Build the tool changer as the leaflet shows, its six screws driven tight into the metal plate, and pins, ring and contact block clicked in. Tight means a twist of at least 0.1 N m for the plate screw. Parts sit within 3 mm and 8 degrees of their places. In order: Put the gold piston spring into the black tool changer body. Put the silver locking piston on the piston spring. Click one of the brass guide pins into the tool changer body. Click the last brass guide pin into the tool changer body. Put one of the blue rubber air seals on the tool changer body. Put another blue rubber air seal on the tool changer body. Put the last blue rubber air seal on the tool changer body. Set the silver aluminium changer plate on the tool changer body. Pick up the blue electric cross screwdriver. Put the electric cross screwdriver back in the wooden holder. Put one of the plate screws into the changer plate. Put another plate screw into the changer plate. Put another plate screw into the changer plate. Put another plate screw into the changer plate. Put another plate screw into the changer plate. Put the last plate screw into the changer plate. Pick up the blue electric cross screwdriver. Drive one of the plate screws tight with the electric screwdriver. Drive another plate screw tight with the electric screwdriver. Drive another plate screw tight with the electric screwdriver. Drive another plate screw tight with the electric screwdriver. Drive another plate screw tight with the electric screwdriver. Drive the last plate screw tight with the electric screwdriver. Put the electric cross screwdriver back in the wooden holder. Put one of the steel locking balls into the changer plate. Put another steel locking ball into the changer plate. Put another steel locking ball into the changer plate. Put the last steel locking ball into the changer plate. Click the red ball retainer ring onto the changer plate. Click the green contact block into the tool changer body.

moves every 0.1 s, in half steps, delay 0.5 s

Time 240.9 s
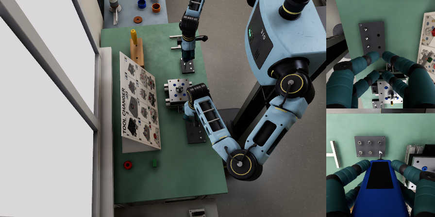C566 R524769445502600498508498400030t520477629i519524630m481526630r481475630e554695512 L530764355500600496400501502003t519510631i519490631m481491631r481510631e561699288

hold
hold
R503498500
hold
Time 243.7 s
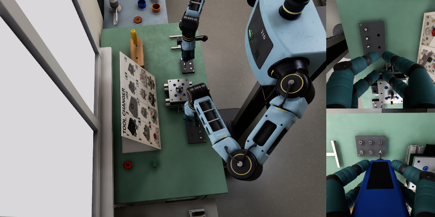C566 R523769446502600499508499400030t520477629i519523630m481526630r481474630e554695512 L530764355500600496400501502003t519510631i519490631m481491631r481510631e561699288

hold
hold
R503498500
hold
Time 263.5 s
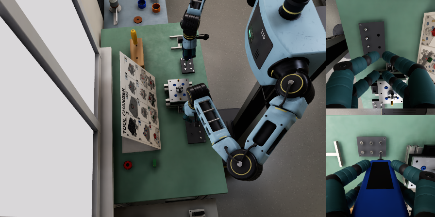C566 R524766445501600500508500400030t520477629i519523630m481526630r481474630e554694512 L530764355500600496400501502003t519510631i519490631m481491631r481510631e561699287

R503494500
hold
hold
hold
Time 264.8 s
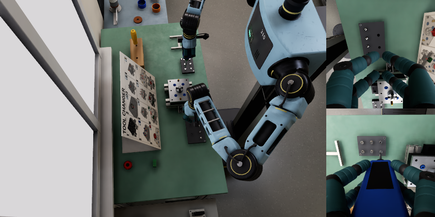C566 R524766445501600500508500400030t520477629i519523630m481526630r481474630e554694512 L530764355500600496400501502003t519510631i519490631m481491631r481510631e561699287

hold
hold
hold
R501500498
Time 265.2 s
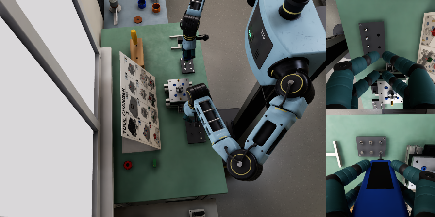C566 R524768445501600500508500400030t520477629i519523630m481526630r481474630e554695512 L530764355500600496400501502003t519510631i519490631m481491631r481510631e561699287

R501504498
R503506500
R503506500
R503504500
R503502500
R503502500
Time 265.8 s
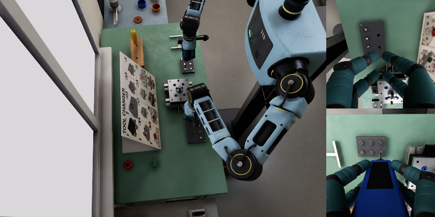C566 R524768445501600500508500400030t520477629i519523630m481526630r481474630e554695512 L530764355500600496400501502003t519510631i519490631m481491631r481510631e561699287

hold
hold
hold
R502500501
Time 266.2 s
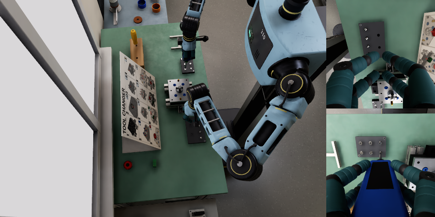C566 R524769445501600500508500400030t520477629i519523630m481526630r481474630e554696512 L530764355500600496400501502003t519510631i519490631m481491631r481510631e561699288

hold
hold
R503500500
hold
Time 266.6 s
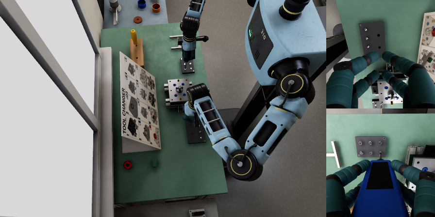C566 R524769445501600500508500400030t520477629i519523630m481526630r481474630e554696512 L530764355500600496400501502003t519510631i519490631m481491631r481510631e561699288

hold
hold
hold
hold
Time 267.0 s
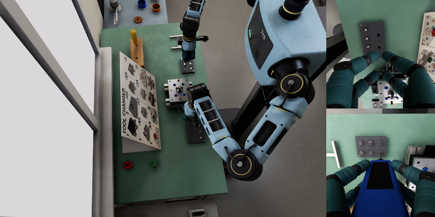C566 R524769445501600500508500400030t520477629i519523630m481526630r481474630e554696512 L530764355500600496400501502003t519510631i519490631m481491631r481510631e561699288

hold
hold
hold
hold
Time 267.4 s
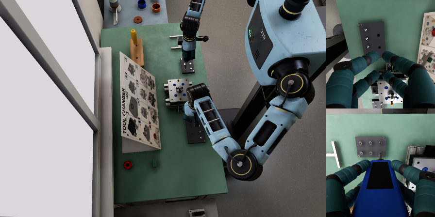C566 R524769445501600500508500400030t520477629i519523630m481526630r481474630e554696512 L530764355500600496400501502003t519510631i519490631m481491631r481510631e561699288

hold
hold
hold
hold
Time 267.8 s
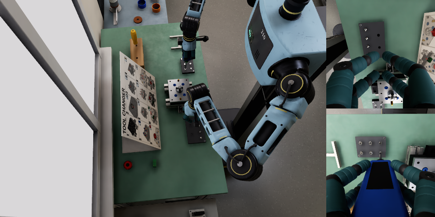C566 R524769445501600500508500400030t520477629i519523630m481526630r481474630e554696512 L530764355500600496400501502003t519510631i519490631m481491631r481510631e561699288

hold
hold
hold
hold
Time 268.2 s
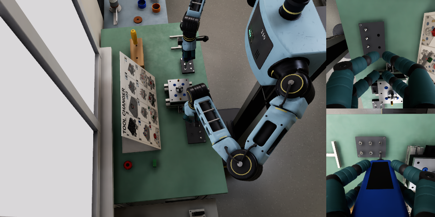C566 R524769445501600500508500400030t520477629i519523630m481526630r481474630e554696512 L530764355500600496400501502003t519510631i519490631m481491631r481510631e561699288

hold
hold
hold
hold
